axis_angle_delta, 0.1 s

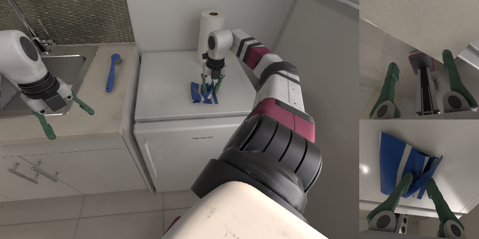R 350 -568 877, -1 0 -100, -73 -68 1, 32. L 522 -78 980, 0 0 -100, 0 -100 0, 100. Camera 100 -58 1340, 41 -49 -77, -77 -64 0

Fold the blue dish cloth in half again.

right position: -1.5 -1.4 -0.1; rotation: 0.71 -0.46 -0.53 0.1
left position: -0.1 0.0 0.0; rotation: 0.16 -0.98 0.11 0.1
